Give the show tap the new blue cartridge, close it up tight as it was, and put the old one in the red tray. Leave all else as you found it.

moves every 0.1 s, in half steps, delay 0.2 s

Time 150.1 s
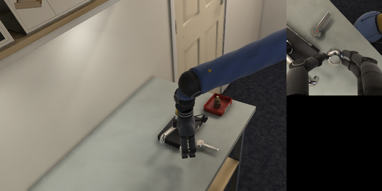C537 R519734472500600500510500400045t500465676i515533678m485534678e626615471

R499448553503464500500
R497450557503464500500e493474478
R497452557500464500500e488476479
R498454559500464500500e485480482
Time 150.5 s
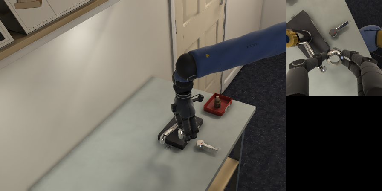C537 R519722484500600499537500407045t500465676i515533678m485534678e627610467

R497458564503464500500e482486487
R497462567503464500500e483504503
R499466565503464500500e481510509
R497472567503464500500
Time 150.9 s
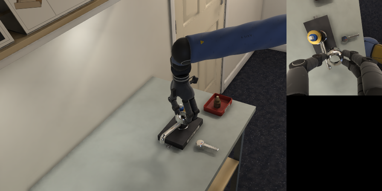C537 R518713498500600499561500421045t500465676i515533678m485534678e624605462

R497476564503466500500
R497488557502470501500
R498502548502476501500
R501518530501482498500
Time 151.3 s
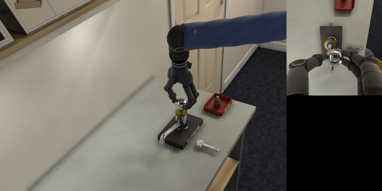C537 R518707513500600499580500440045t500465676i515533678m485534678e619605462

R499530512501486498500e492526521
R499532502e506538533
R501526498e508534530
R500514497502500501500e501518516
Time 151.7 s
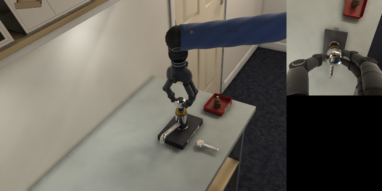C537 R518713519500600499587499451045t500465676i515533678m485534678e615608464

hold
hold
hold
hold
